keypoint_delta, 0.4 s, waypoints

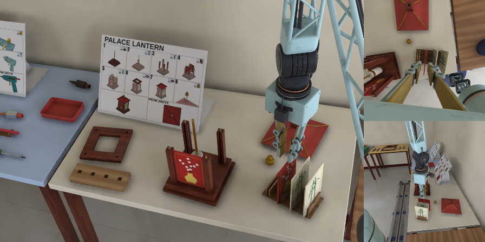R 195 1115 989, -2 100 0, 76 1 -64, 24. Base. Camera 1318, -7 70 72, 99 10 0

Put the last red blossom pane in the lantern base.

R505513500504500499506499502 B500500500
